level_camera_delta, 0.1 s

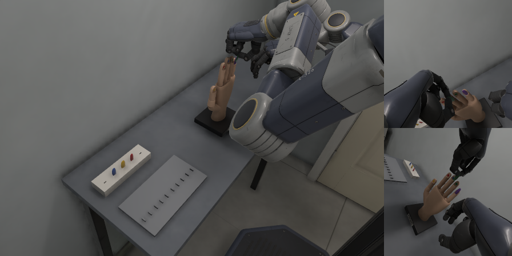R 263 483 753, -28 96 3, -96 -28 1, 30, tips 15 24 124, 24 69 125, 6 69 125, -10 40 66, -21 39 59. L 157 400 703, -9 99 13, 83 15 -54, 0, tips 18 -38 106, 20 -51 108, 7 -45 63, -10 -43 56, -22 -42 51. Base. Camera 650, 6 69 72, 100 -9 0

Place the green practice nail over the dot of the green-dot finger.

R500500500500500500501t500500500i500500500m500500500r500500500l500500500 L495506512500500500500t500497498i500504497m500500500r500500500l500500500 B500500500
